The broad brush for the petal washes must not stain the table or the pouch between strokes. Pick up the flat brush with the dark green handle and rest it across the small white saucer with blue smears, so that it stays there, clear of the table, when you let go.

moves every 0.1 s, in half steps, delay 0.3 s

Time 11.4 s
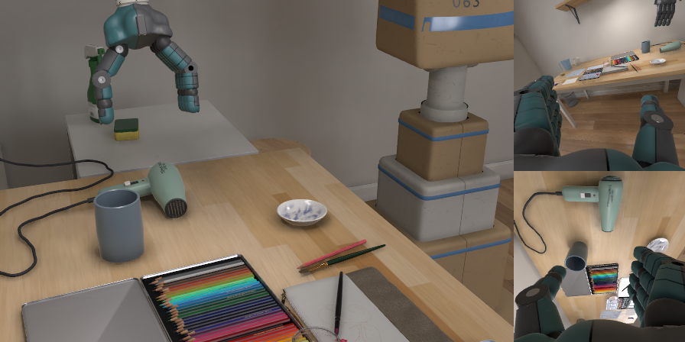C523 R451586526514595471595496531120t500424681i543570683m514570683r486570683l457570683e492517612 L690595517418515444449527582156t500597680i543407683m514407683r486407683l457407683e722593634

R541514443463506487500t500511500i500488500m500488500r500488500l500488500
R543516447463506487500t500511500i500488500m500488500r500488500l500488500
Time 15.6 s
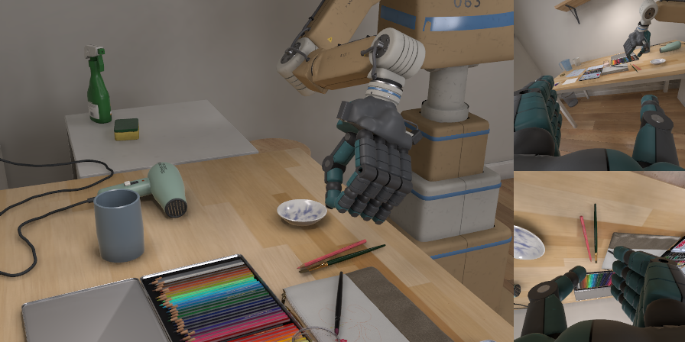C523 R538620496468587463551483416049t500461680i543536683m514536683r486536683l457536683e526583593 L690595517418515444449527582156t500597680i543407683m514407683r486407683l457407683e722594634

R480522479517498485500t500511500i500489500m500489500r500489500l500489500
R482522481517498485500t500511500i500489500m500489500r500489500l500489500
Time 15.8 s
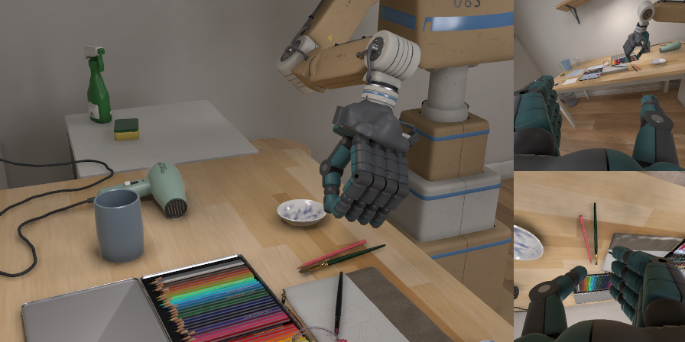C523 R537621495470589466550485415042t500464680i543532683m514532683r486532683l457532683e526582592 L690595517418515444449527582156t500597680i543407683m514407683r486407683l457407683e722594634

R482522483517498485500t500502500i500499500m500499500r500499500l500499500
R486520486516498484500t500508497i500497499m500497499r500497499l500497499
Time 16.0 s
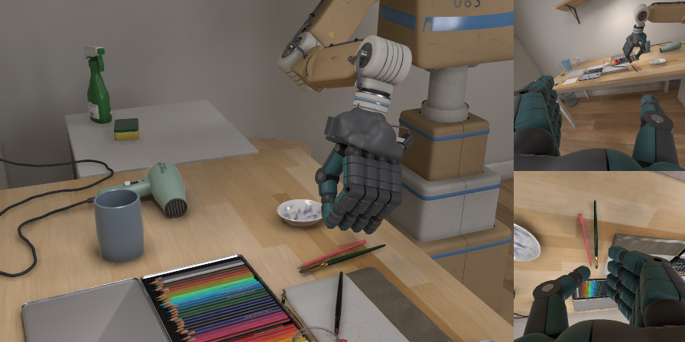C523 R534624492475593472550488414029t500470680i543525683m514525683r486525683l457525683e526579589 L690595517418515444449527582156t500597680i543407683m514407683r486407683l457407683e722594634

R487518487516498484500t500503500i500497500m500497500r500497500l500497500
R488516489517498485500t500503500
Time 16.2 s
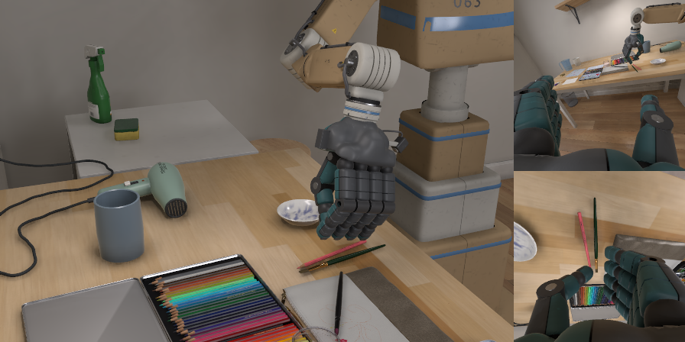C523 R532628489483597481550492414017t500476680i543518683m514518683r486518683l457518683e529575583 L690595517418515444449527582156t500597680i543407683m514407683r486407683l457407683e722594634

R492516494516498487500t500502502
R495514497513500487500t500499500i500501500m500501500r500501500l500501500
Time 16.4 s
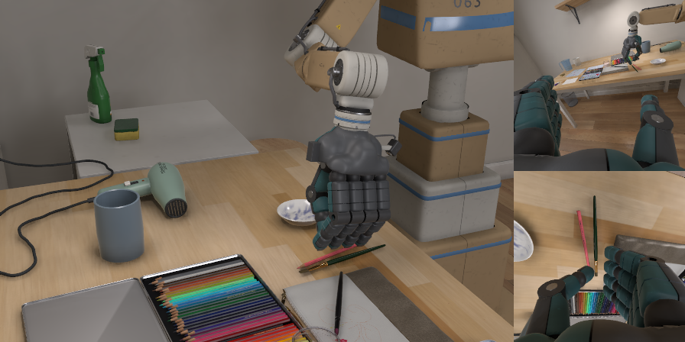C523 R530631488489599487550494414014t500478679i543518683m514518683r486518683l457518683e531572579 L690595517418515444449527582156t500597680i543407683m514407683r486407683l457407683e722594634

R497510498510500492500t500507498i500497499m500497499r500497499l500497499
R500506500506500494500t500502500i500500501m500500501r500500501l500500501
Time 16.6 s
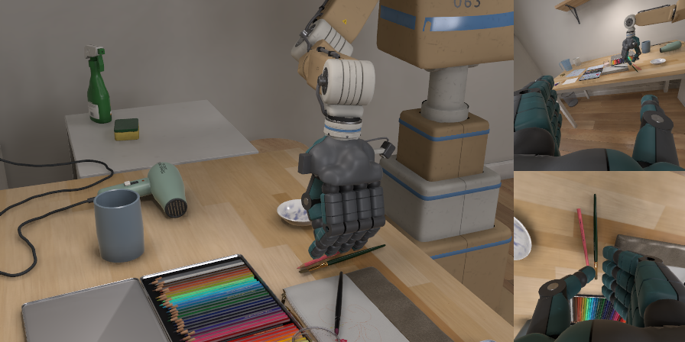C523 R529633487494600493551497414012t500479679i543516683m514516683r486516683l457516683e533570576 L690595517418515444449527582156t500597680i543407683m514407683r486407683l457407683e722594634

R499504504t500503499i500499500m500499500r500499500l500499500
R498502506500500500500t500508497i500497499m500497499r500497499l500497499
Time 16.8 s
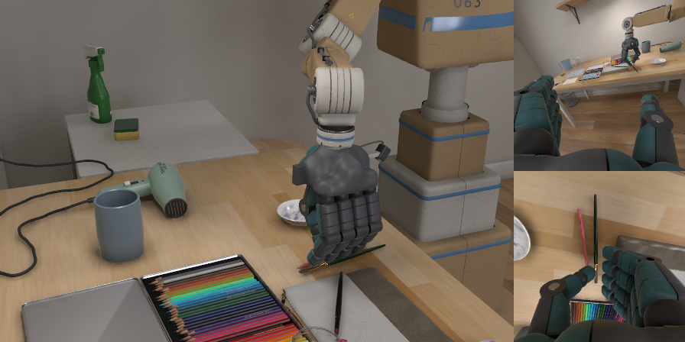C523 R529635486498600498550499414012t500479680i543516683m514516683r486516683l457516683e537567572 L690595517418515444449527582156t500597680i543407683m514407683r486407683l457407683e722594634

Rt500499501i500501500m500501500r500501500l500501500
Ri500501500m500501500r500501500l500501500
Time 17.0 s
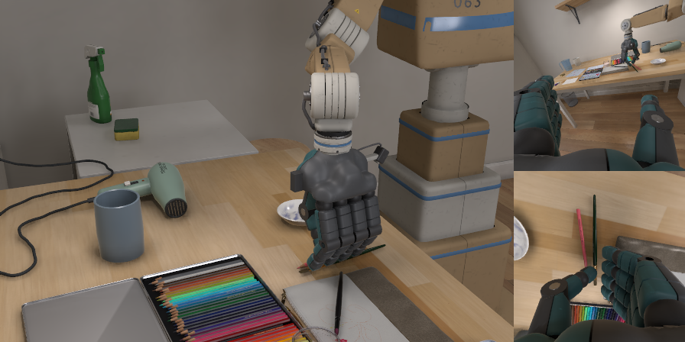C523 R529636486500600501551500414008t500482679i543515683m514515683r486515683l457515683e540563568 L690595517418515444449526582156t500597680i543407683m514407683r486407683l457407683e722594634

hold
Rt500498501
